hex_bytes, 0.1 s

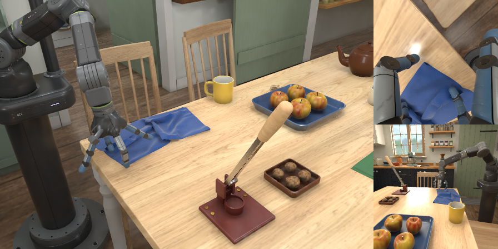R -226 582 805, 13 99 -3, -56 10 82, 96, tips 0 -54 146, 111 0 133, -1 57 146, -112 0 131. Camera 603, -2 51 86, 100 4 0

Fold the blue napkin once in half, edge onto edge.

7FD8137FA80C80980064E8007CD8068248007E78048598147E08007EC
